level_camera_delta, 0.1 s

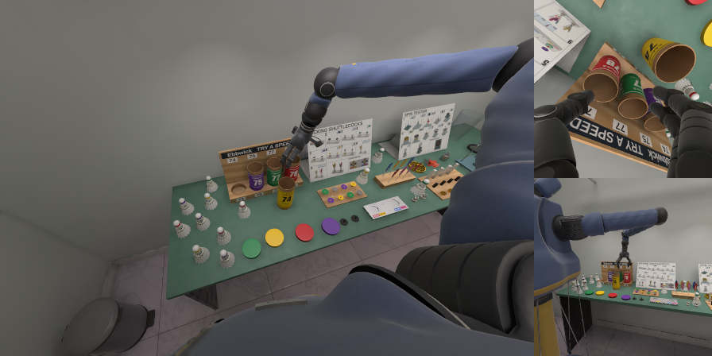R 121 571 642, -20 97 14, -60 -1 -80, 95, tips 0 -60 177, 15 58 178, -15 58 178. Base. Camera 814, 0 75 66, 100 0 0

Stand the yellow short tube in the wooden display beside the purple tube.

R487499454498512497501t500500500i500501500m500501500 B500500500
